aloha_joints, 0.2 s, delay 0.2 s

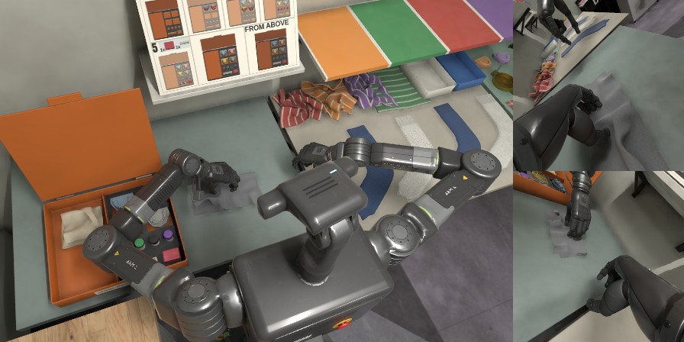R joints 94 77 -98 137 -114 46 -152, 374 -203 904, 5 5 -100, 77 64 7, 28, tips 15 17 125, 15 76 125, 6 43 74, -10 40 66, -21 40 59. L joints 64 36 -69 98 91 -65 -43, 434 54 816, 0 -2 -100, 7 100 -2, 45, tips 15 -17 124, 21 -77 125, 4 -77 125, -12 -76 122, -28 -78 109. Torso joints 251. Base. Camera -114 215 1901, 46 -23 -86, -34 -94 7
[1.110, 0.635, -1.208, 1.711, 1.583, -1.128, -0.748, 0.47, 0.015, -0.017, 0.124, 0.021, -0.077, 0.125, 0.004, -0.077, 0.125, -0.012, -0.076, 0.122, -0.028, -0.078, 0.109, 1.638, 1.349, -1.712, 2.385, -1.998, 0.809, -2.652, 0.29, 0.015, 0.017, 0.125, 0.015, 0.076, 0.125, 0.006, 0.043, 0.074, -0.010, 0.040, 0.066, -0.021, 0.040, 0.059, 0.251, 0.000, 0.000, 0.000]

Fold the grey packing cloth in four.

[1.105, 0.636, -1.207, 1.708, 1.586, -1.124, -0.756, 0.32, 0.016, -0.029, 0.123, 0.021, -0.068, 0.124, 0.004, -0.072, 0.125, -0.012, -0.069, 0.122, -0.028, -0.072, 0.109, 1.639, 1.349, -1.711, 2.385, -1.997, 0.810, -2.653, 0.28, 0.015, 0.018, 0.124, 0.015, 0.076, 0.125, 0.006, 0.044, 0.074, -0.010, 0.041, 0.065, -0.021, 0.040, 0.059, 0.251, 0.000, 0.000, 0.000]
